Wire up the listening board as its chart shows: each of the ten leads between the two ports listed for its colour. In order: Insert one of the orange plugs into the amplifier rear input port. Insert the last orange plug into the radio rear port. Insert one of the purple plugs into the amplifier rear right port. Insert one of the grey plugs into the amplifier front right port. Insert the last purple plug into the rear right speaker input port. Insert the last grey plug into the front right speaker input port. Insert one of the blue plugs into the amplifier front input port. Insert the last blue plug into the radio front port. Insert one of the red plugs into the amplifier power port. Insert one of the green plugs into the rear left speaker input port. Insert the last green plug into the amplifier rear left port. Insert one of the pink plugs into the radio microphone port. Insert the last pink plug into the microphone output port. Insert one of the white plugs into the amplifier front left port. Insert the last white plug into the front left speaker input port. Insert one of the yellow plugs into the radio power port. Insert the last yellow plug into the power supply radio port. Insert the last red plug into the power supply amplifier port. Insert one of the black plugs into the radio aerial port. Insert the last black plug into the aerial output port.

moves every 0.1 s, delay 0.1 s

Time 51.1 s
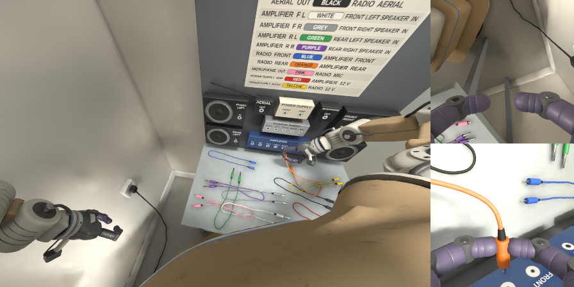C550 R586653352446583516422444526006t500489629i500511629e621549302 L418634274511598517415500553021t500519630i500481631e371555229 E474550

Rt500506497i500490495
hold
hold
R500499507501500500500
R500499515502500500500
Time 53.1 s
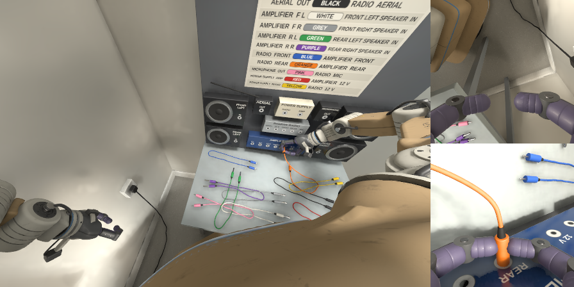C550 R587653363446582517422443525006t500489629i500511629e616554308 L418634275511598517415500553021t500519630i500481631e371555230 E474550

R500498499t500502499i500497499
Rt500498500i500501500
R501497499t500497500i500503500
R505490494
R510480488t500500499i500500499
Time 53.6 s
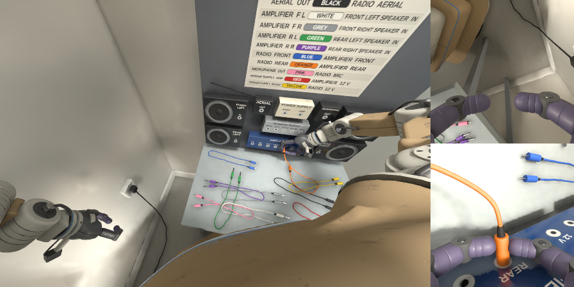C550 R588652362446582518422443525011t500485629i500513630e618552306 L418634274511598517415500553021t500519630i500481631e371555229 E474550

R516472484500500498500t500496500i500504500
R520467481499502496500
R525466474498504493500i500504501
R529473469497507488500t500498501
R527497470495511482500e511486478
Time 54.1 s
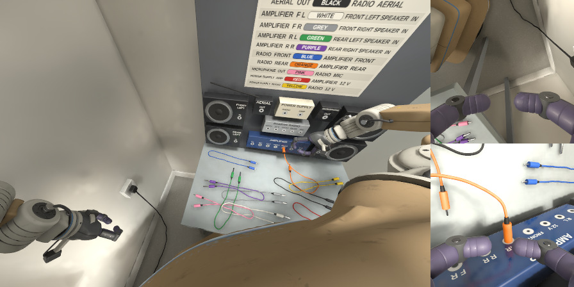C550 R597639353453586519419449529019t500482629i500517630e627539296 L418634274510598517415500553021t500519630i500481631e371555229 E474550

R523520472493513477500
R514538480493513477500
R505548488493511479500
R498549495493509484500e478530537
R494544499495507488500
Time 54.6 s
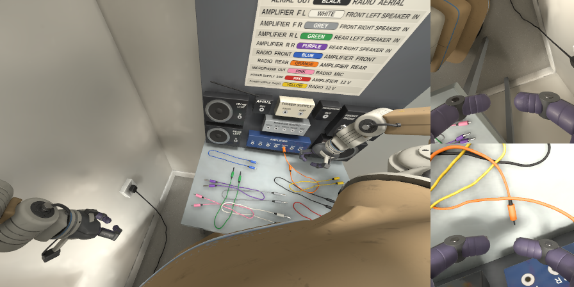C550 R609650342492599515415485551021t500480630i500518630e627540296 L418632275511598517415500553021t500519630i500481631e371555230 E474550

R493532502498504491500
R494521501499502494500
R496509500
R498502499
R499499499500500500500
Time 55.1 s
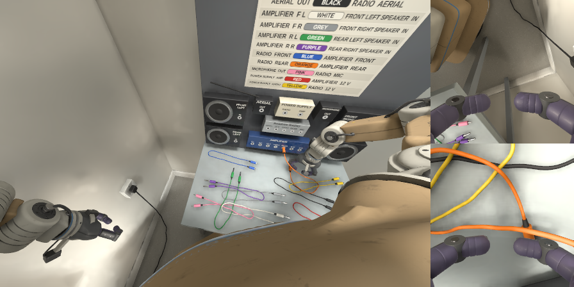C550 R607667342506599509418500557021t500480630i500518630e618552307 L418633274510598517415500553021t500519630i500481631e371555229 E474550

hold
R498500502
R490510513499495500500
R483519523499491500500
R487520517500493500500
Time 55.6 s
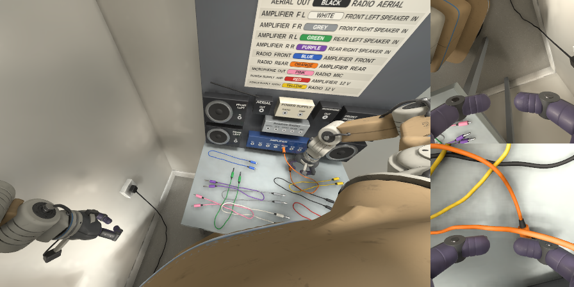C550 R605670345506599509416500555021t500480630i500518630e615554310 L418633274510598517415500553021t500519630i500481631e371555230 E474550

R495516505
R499508499
R500501498
hold
hold
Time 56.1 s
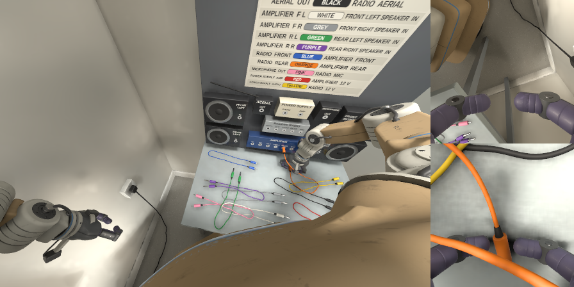C550 R602677349505600509413500549021t500480630i500518630e608561313 L418633274510598517415500553021t500519630i500481631e371555229 E474550

hold
hold
hold
R499498499
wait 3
R500501498t500503499i500498499
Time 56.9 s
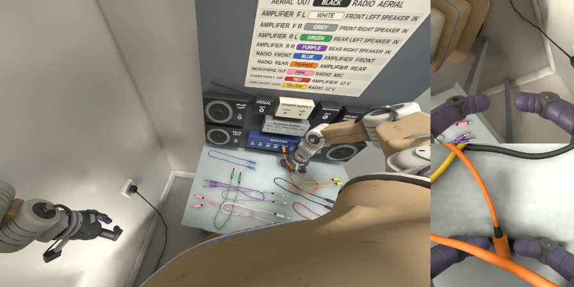C550 R602677349505599509413500550021t500480630i500518630e608561313 L418633274511598517415500553021t500519630i500481631e371555229 E474550

R500503498t500505498i500494498
Rt500505501i500496501
Ri500497502
R499500498500499500500t500502502i500497502
Rt500501499i500495498
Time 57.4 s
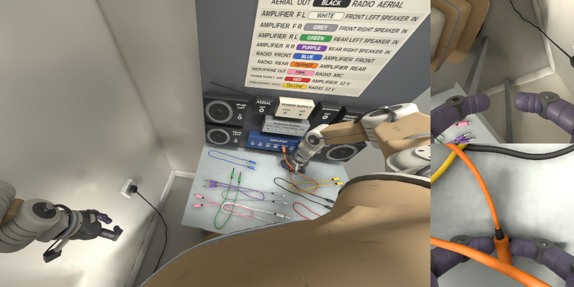C550 R602678349505599509413500549011t500486629i500514630e608562313 L418634274511598517415500553021t500519630i500481631e371555230 E474550

Rt500507495i500487492
Rt500512491i500479485
Rt500512492
Rt500514493i500480488
hold
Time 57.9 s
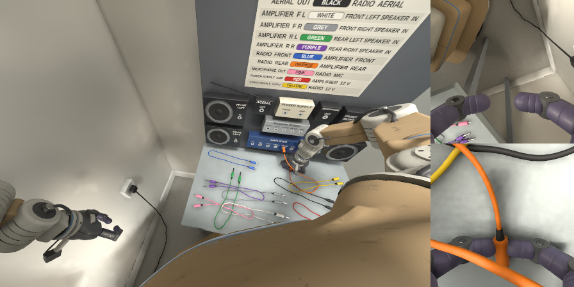C550 R602678349505599509413500549006t500487627i500510627e608562313 L418633274511598517415500553021t500519630i500481631e371555229 E474550

hold
R501495498i500479487
R505488496
R512478493
R516473490
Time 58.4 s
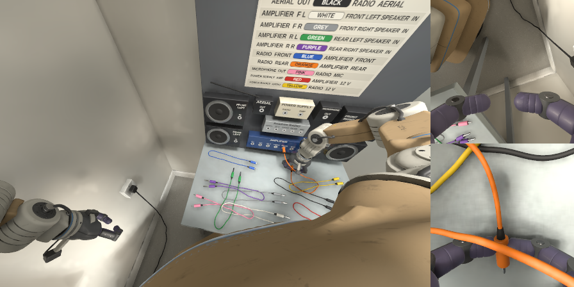C550 R603675348505599509413500549006t500488628i500511629e610560312 L418633274511598517415500553021t500519630i500481631e371555229 E474550

R511481492
hold
R500498499
hold
R500496499
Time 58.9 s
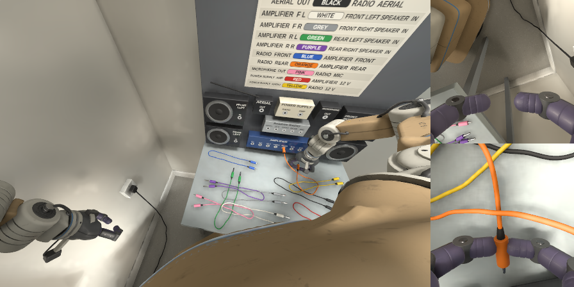C550 R607669346505599509413500549006t500488628i500511629e615554309 L418633274511598517415500553021t500519630i500481631e371555229 E474550

R498486497500499500500
R494473495500498501500
R483460496501496502500
R472453497501495503500
R465451498500494503500
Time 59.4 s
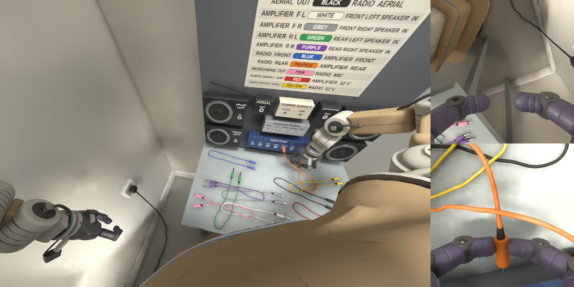C550 R602656345503599510411498545006t500488628i500511629e620547305 L418633274510598517415500553021t500519630i500481631e371555229 E474550

R461452499499494503500
R459453500499493503500
R461453501500493503500
R466450502500493504500
R476451504499493503500
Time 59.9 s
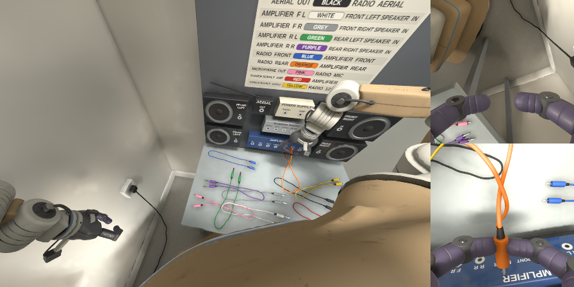C550 R582630345496599511406492533006t500488629i500510629e622541304 L418633274511598517415500553021t500519630i500481631e371555229 E474550

R501469511
R522490518499499501500
R523503519
R512507515
R504505509
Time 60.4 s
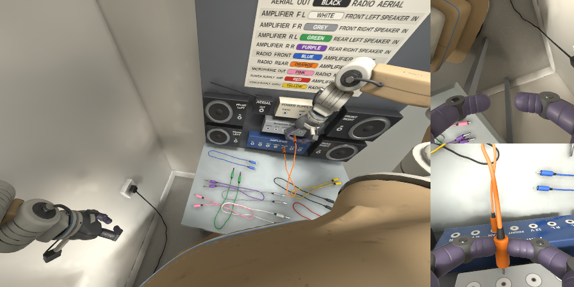C550 R585621353492599510405490529006t500488629i500510629e621539305 L418633274510598517415500553021t500519630i500481631e371555229 E474550

hold
hold
hold
R500499503499500500500
R500499508498500500500
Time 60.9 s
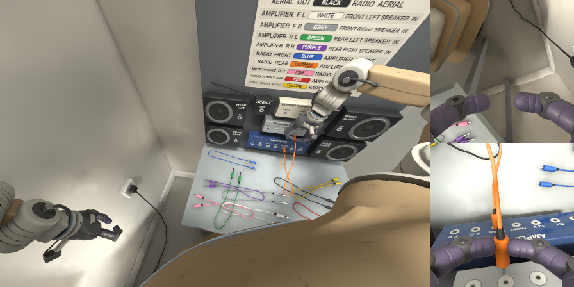C550 R586622355493599510405490529006t500488629i500510629e620540306 L418633274511598517415500553021t500519630i500481631e371555229 E474550

R500499509
R501498508
R501498506
R501498506
R501498506
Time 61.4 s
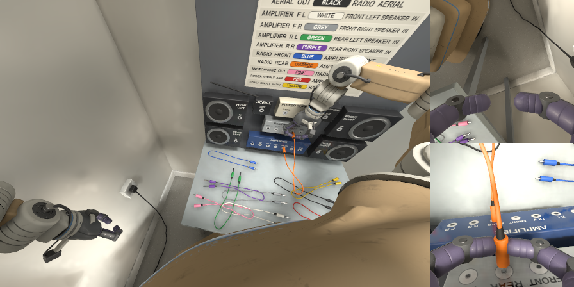C550 R587623360492599508405490529006t500488629i500510629e617541310 L418633274511598517415500553021t500519630i500481631e371555229 E474550

R501498508
R501498508
R501497509t500514491
R501498508
hold
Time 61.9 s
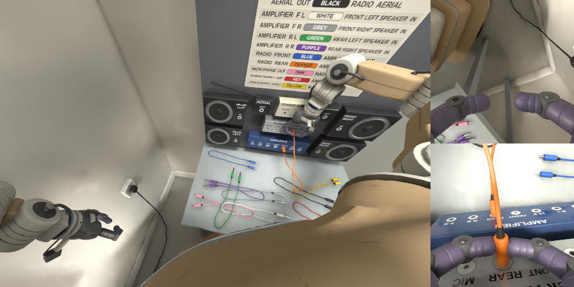C550 R587622363493599508405491529006t500488629i500511629e616541313 L418634275511598517415500553021t500519630i500481631e371555230 E474550

hold
hold
hold
hold
hold
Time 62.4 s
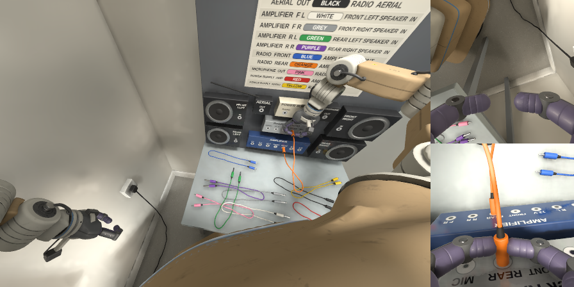C550 R587623363493599509405491529006t500488629i500510629e616541312 L418634275511598517415500553021t500519630i500481631e372555230 E474550

R500498501t500511493i500482488
R500498499t500505497i500491496
R500498499t500499500i500500501
R500497497t500497500i500502500
R499492489i500503500
R496487479499498500500t500501499i500500499
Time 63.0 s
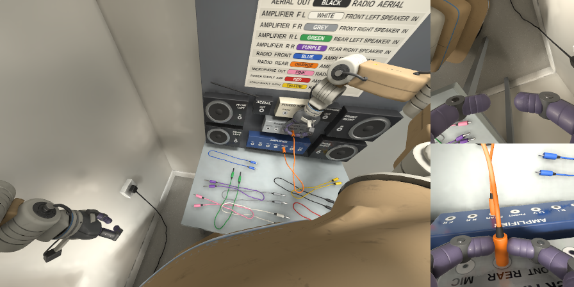C550 R587622362493599509405490529010t500485629i500512630e616541311 L418633274511598517415500553021t500519630i500481631e371555230 E474550

R486487469500488500500t500496500i500505500
R474492463501478499500t500485501i500517501
R461503465501472498500t500480508i500529515
R450512470501469498500t500480514
R444518475501468499500t500486512i500515510
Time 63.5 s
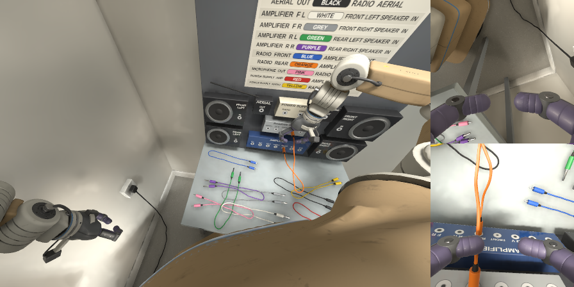C550 R576619347492599508400492501039t500472632i500527634e619540307 L418633274510598517415500553021t500519630i500481631e371555230 E474550

R442521478501468499500e468509531
R443522480501470500500t500498502e462507532
R444523482502470500500e457511530
R445525483502471500500e453518526
R446526484502471500500t500499500e450519522
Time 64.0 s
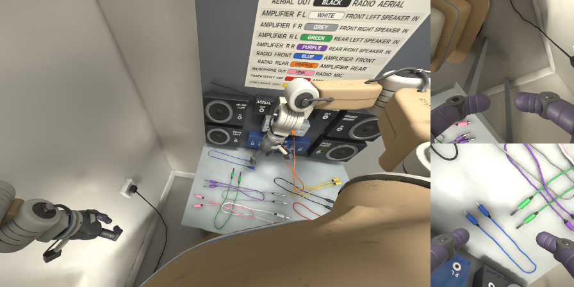C550 R546632336491599505417495445068t500458644i500543644e601546323 L418633274510598517415500553021t500519630i500481631e371555229 E474550

R447527485502471501500
R448528487503472501500t500499500
R449531488503472501500
R450534488502470502500
R457535490502472502500
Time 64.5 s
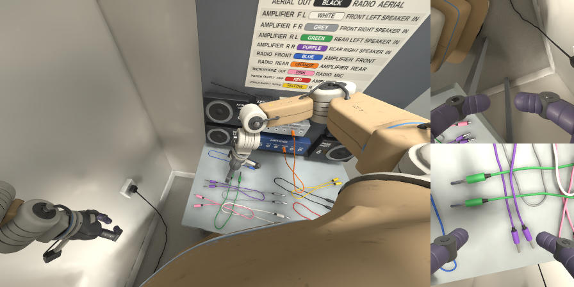C550 R516648328488599503459498409069t500457644i500543644e573558331 L419634274510598517415500553021t500519630i500481631e372555229 E474550

R467534492502475502500
R479529495502480502500
R490521498502487502500
R498510500501494501500
R501502500
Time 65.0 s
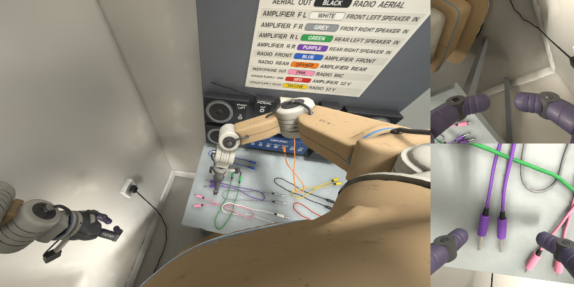C550 R500665325486599500500500400069t500457644i500543644e557567328 L419634274511598517415500553021t500519630i500481631e372555229 E474550

hold
hold
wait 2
R502499500
hold
hold
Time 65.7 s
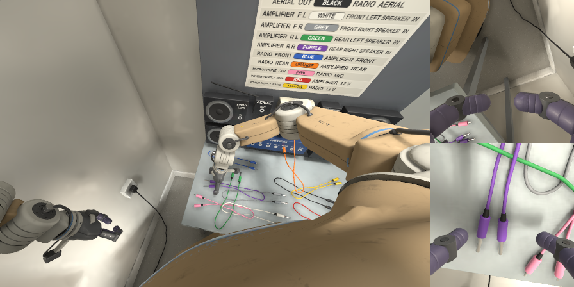C550 R500666325485599500501500400069t500457644i500543644e557568327 L419634274511598517415500553021t500519630i500481631e372555229 E474550

R501499499
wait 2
R498498493495501501500
R494497486489502501500
R492497484487502500500
R494498485488501500500
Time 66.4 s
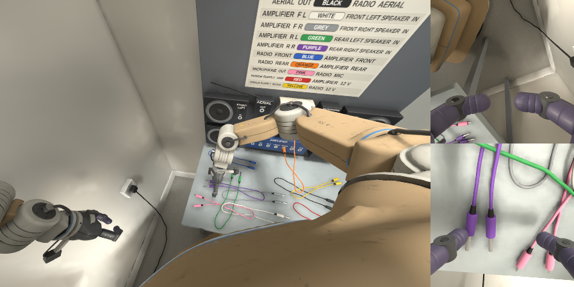C550 R498666321484598490499489401069t500457644i500543644e556568327 L419634274511598517415500553021t500519630i500481631e372555229 E474550

R496503491492501500500
R499508497
R501509499
R502508499t500503496i500497496
R501507499t500504500i500493500
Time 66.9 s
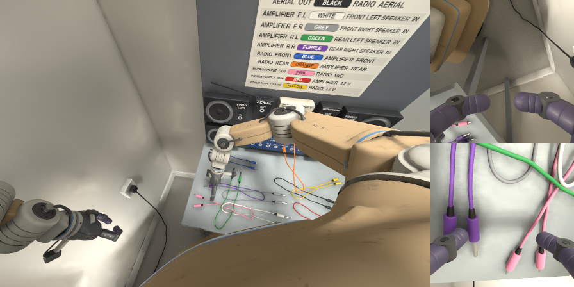C550 R497670318485597480498480402068t500457644i500542644e552571325 L419634274511598517415500553021t500519630i500481631e372555229 E474550

R500507498t500501498i500496494
R500507497t500504495i500498496
R500506498t500506499i500492499
R500506497t500515496i500481496
R501506496t500515497i500478494
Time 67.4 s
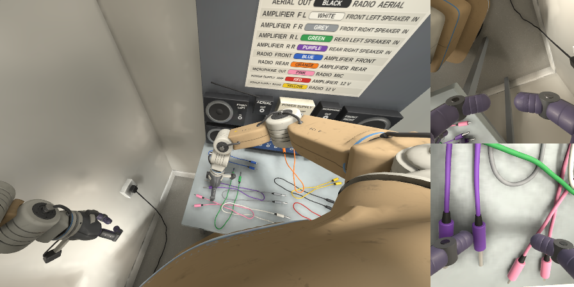C550 R496673318484597481498481402052t500465639i500533640e551573324 L419634274511598517415500553021t500519630i500481631e372555229 E474550

R501508494t500518494i500476490
R501505496t500513494i500482484
Rt500487497i500516497
Rt500484495i500523501
Rt500485498i500522504
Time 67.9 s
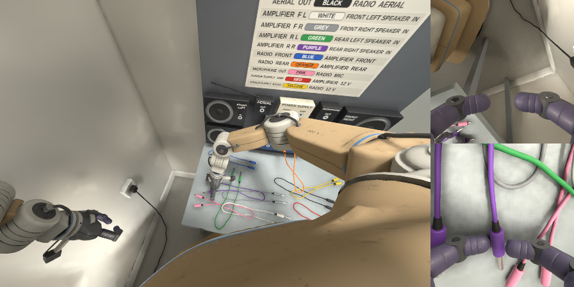C550 R496676317485597481498480402024t500476632i500516628e550574323 L419634274511598517415500553021t500519630i500481631e372555229 E474550

Rt500499499i500506501
R501499499t500503501
R501500499t500504500
hold
Rt500501500i500499500
